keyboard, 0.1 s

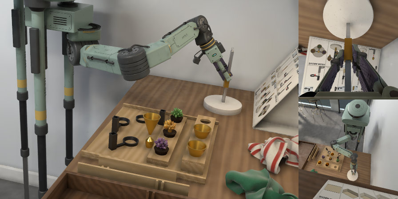R 363 477 1453, 62 79 1, -2 0 100, 18. Base. Camera 619, 3 39 92, 100 -9 0

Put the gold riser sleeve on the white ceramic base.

> f6 w1 x9
